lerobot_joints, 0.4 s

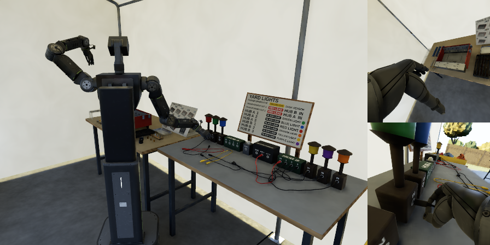R joints 15 14 47 57 -58 -67 129, 307 -659 856, 17 -51 -84, -86 -50 14, 0, tips 13 32 89, 16 42 90, 6 38 52, -9 36 47, -18 35 43. L joints -8 131 35 97 117 -70 29, 479 307 1465, 0 0 -100, -100 0 0, 81, tips 13 10 103, 18 -89 104, 3 -90 105, -11 -90 102, -24 -88 86. Torso joints 890. Base. Camera -1617 -315 1570, 96 -6 -28, -6 -100 0
{"right_j1.pos": 15.5, "right_j2.pos": 14.1, "right_j3.pos": 47.2, "right_j4.pos": 57.2, "right_j5.pos": -57.7, "right_j6.pos": -66.8, "right_j7.pos": 128.6, "right_grip.pos": 0, "right_thumb_x.pos": 12.8, "right_thumb_y.pos": 31.6, "right_thumb_z.pos": 88.8, "right_index_x.pos": 16.3, "right_index_y.pos": 41.9, "right_index_z.pos": 90.3, "right_middle_x.pos": 5.7, "right_middle_y.pos": 37.6, "right_middle_z.pos": 52.4, "right_ring_x.pos": -8.8, "right_ring_y.pos": 35.7, "right_ring_z.pos": 47.2, "right_little_x.pos": -18.2, "right_little_y.pos": 34.9, "right_little_z.pos": 42.9, "left_j1.pos": -8.5, "left_j2.pos": 130.8, "left_j3.pos": 34.6, "left_j4.pos": 97.0, "left_j5.pos": 116.6, "left_j6.pos": -70.1, "left_j7.pos": 29.4, "left_grip.pos": 100, "left_thumb_x.pos": 12.7, "left_thumb_y.pos": 10.4, "left_thumb_z.pos": 103.3, "left_index_x.pos": 17.7, "left_index_y.pos": -89.0, "left_index_z.pos": 104.2, "left_middle_x.pos": 3.3, "left_middle_y.pos": -89.5, "left_middle_z.pos": 105.2, "left_ring_x.pos": -10.6, "left_ring_y.pos": -90.1, "left_ring_z.pos": 102.1, "left_little_x.pos": -23.6, "left_little_y.pos": -87.9, "left_little_z.pos": 85.7, "t1.pos": 890.3, "forward.pos": 0.0, "left.pos": 0.0, "turn_left.pos": 0.0}

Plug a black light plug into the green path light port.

{"right_j1.pos": 15.2, "right_j2.pos": 13.5, "right_j3.pos": 47.2, "right_j4.pos": 58.6, "right_j5.pos": -57.5, "right_j6.pos": -67.3, "right_j7.pos": 127.9, "right_grip.pos": 1, "right_thumb_x.pos": 14.6, "right_thumb_y.pos": 27.1, "right_thumb_z.pos": 90.0, "right_index_x.pos": 14.8, "right_index_y.pos": 51.0, "right_index_z.pos": 91.0, "right_middle_x.pos": 5.2, "right_middle_y.pos": 36.6, "right_middle_z.pos": 59.6, "right_ring_x.pos": -8.8, "right_ring_y.pos": 34.7, "right_ring_z.pos": 51.3, "right_little_x.pos": -17.8, "right_little_y.pos": 32.9, "right_little_z.pos": 47.0, "left_j1.pos": -8.4, "left_j2.pos": 130.8, "left_j3.pos": 34.5, "left_j4.pos": 97.1, "left_j5.pos": 116.5, "left_j6.pos": -70.2, "left_j7.pos": 29.4, "left_grip.pos": 100, "left_thumb_x.pos": 12.7, "left_thumb_y.pos": 10.4, "left_thumb_z.pos": 103.3, "left_index_x.pos": 17.7, "left_index_y.pos": -89.1, "left_index_z.pos": 104.2, "left_middle_x.pos": 3.3, "left_middle_y.pos": -89.5, "left_middle_z.pos": 105.2, "left_ring_x.pos": -10.6, "left_ring_y.pos": -90.1, "left_ring_z.pos": 102.1, "left_little_x.pos": -23.6, "left_little_y.pos": -87.9, "left_little_z.pos": 85.7, "t1.pos": 890.3, "forward.pos": -0.2, "left.pos": 0.1, "turn_left.pos": 0.0}
